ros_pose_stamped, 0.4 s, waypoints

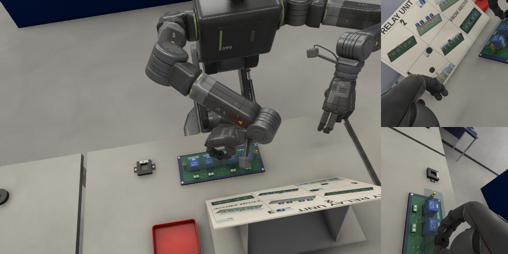R 516 -146 75, 0 -2 -100, -49 -87 2, 19, tips 16 30 124, 23 64 125, 6 65 125, -10 43 56, -22 42 51. L 472 185 121, 0 -1 -100, -91 42 -1, 67, tips 15 -6 124, 24 -88 125, 7 -88 126, -10 -40 66, -21 -39 60. Base. Camera 940 -235 923, -54 1 -84, 14 99 -8
right_pose: {position: {x: 0.5161, y: -0.1465, z: 0.0746}, orientation: {x: 0.968, y: -0.251, z: 0.003, w: 0.009}}
right_gripper: {position: 0.0193}
right_thumb: {thumb_x: 0.0159, thumb_y: 0.0300, thumb_z: 0.1241}
right_index: {index_x: 0.0234, index_y: 0.0636, index_z: 0.1254}
right_middle: {middle_x: 0.0062, middle_y: 0.0650, middle_z: 0.1253}
right_ring: {ring_x: -0.0105, ring_y: 0.0430, ring_z: 0.0560}
right_little: {little_x: -0.0220, little_y: 0.0415, little_z: 0.0507}
left_pose: {position: {x: 0.4719, y: 0.1847, z: 0.1213}, orientation: {x: 0.538, y: -0.843, z: 0.004, w: 0.000}}
left_gripper: {position: 0.0674}
left_thumb: {thumb_x: 0.0149, thumb_y: -0.0056, thumb_z: 0.1245}
left_index: {index_x: 0.0240, index_y: -0.0878, index_z: 0.1255}
left_middle: {middle_x: 0.0067, middle_y: -0.0882, middle_z: 0.1258}
left_ring: {ring_x: -0.0098, ring_y: -0.0398, ring_z: 0.0660}
left_little: {little_x: -0.0210, little_y: -0.0387, little_z: 0.0598}
base: {forward: 0.0000, left: 0.0000, turn_left: 0.000}

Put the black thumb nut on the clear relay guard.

right_pose: {position: {x: 0.5151, y: -0.1439, z: 0.0745}, orientation: {x: 0.990, y: -0.142, z: -0.001, w: 0.005}}
right_gripper: {position: 0.0244}
right_thumb: {thumb_x: 0.0161, thumb_y: 0.0272, thumb_z: 0.1242}
right_index: {index_x: 0.0237, index_y: 0.0667, index_z: 0.1255}
right_middle: {middle_x: 0.0064, middle_y: 0.0683, middle_z: 0.1257}
right_ring: {ring_x: -0.0107, ring_y: 0.0433, ring_z: 0.0559}
right_little: {little_x: -0.0216, little_y: 0.0415, little_z: 0.0507}
left_pose: {position: {x: 0.4722, y: 0.1847, z: 0.1210}, orientation: {x: 0.538, y: -0.843, z: 0.004, w: 0.000}}
left_gripper: {position: 0.0675}
left_thumb: {thumb_x: 0.0147, thumb_y: -0.0058, thumb_z: 0.1245}
left_index: {index_x: 0.0239, index_y: -0.0883, index_z: 0.1255}
left_middle: {middle_x: 0.0067, middle_y: -0.0884, middle_z: 0.1258}
left_ring: {ring_x: -0.0099, ring_y: -0.0398, ring_z: 0.0658}
left_little: {little_x: -0.0207, little_y: -0.0386, little_z: 0.0599}
base: {forward: 0.0000, left: -0.0001, turn_left: 0.000}
